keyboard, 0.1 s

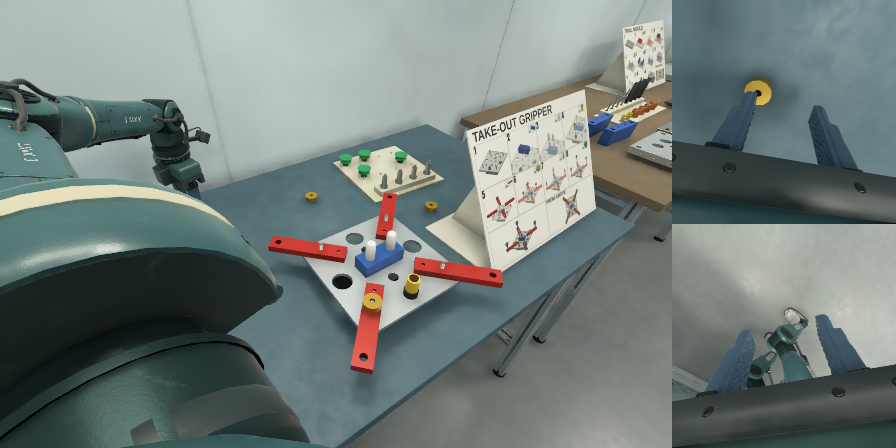R 485 356 -227, 0 100 0, -5 0 -100, 60. L -334 455 612, 0 100 0, 76 -1 -64, 52. Base. Head 50 40. Camera 523, 0 64 77, 100 0 0

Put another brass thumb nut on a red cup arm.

L> a6 f4 w5 q3
